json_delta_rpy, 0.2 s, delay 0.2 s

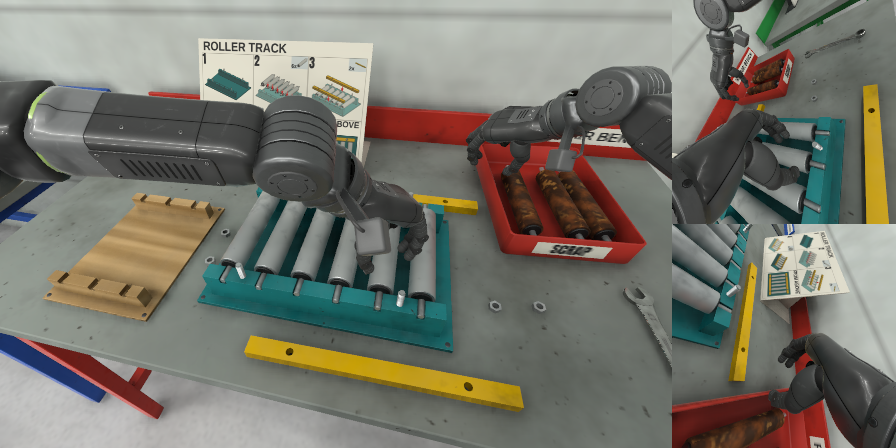R 715 -163 111, 36 -8 -93, 45 89 10, 45, tips 15 16 124, 24 76 126, 6 76 125, -10 40 66, -21 39 60. L 444 13 118, 1 0 -100, -62 79 -1, 47, tips 15 -16 124, 23 -77 126, 6 -78 125, -10 -40 66, -21 -39 60. Base. Camera 160 17 461, 69 16 -71, 20 -98 -3

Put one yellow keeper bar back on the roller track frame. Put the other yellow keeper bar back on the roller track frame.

{"right": {"position": {"x": -1.0, "y": 18.8, "z": 2.0}, "rotation": {"roll": 1.6, "pitch": 1.8, "yaw": -6.5}}, "left": {"position": {"x": -13.8, "y": 0.5, "z": -0.6}, "rotation": {"roll": 0.0, "pitch": -0.1, "yaw": 6.9}}}
